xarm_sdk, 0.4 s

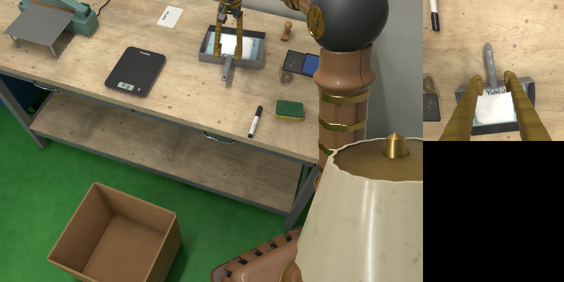R 824 -86 1006, 0 0 -100, 60 80 0, 51. Camera -21 390 1979, 47 -23 -86, -43 -90 0
arm.set_servo_cartesian([823.6, -86.4, 1006.4, -179.8, -0.2, 143.1])
arm.set_gripper_position(312)

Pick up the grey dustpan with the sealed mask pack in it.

arm.set_servo_cartesian([822.8, -88.6, 982.1, -180.4, -0.1, 143.2])
